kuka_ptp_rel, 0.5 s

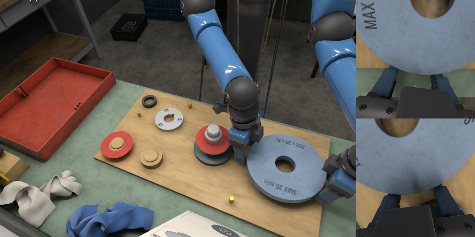R joints -41 32 51 6 -76 -40, 489 174 884, 2 16 -99, 99 -17 0, 60. L joints 25 23 66 7 -94 -124, 524 388 886, -3 -15 -99, -98 17 0, 60. Torso joints 802. Base. Camera 912 224 1526, -55 -35 -76, -43 90 -10

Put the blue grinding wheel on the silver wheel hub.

R: PTP_REL {A1 -0.09, A2 -2.17, A3 13.05, A4 -0.26, A5 -10.70, A6 1.30}
R: GRIP(60.0)
L: PTP_REL {A1 -0.07, A2 -0.99, A3 10.84, A4 0.26, A5 -9.63, A6 1.50}
L: GRIP(60.0)
